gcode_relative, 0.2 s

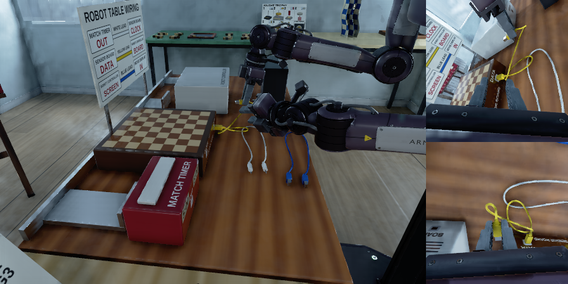R 474 -268 874, 20 5 -98, -22 98 0, 14. L 460 -94 899, 57 -74 -35, -62 -12 -77, 31. Base. Camera 459 613 1216, 12 -86 -50, -99 -14 -1

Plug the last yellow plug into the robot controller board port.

T1 G91 G1 X0.0 Y-2.3 Z-1.4 A0.1 B0.0 C-0.3 S0.1
T2 G91 G1 X0.6 Y-1.2 Z-0.1 A0.2 B0.5 C0.0 S26.9
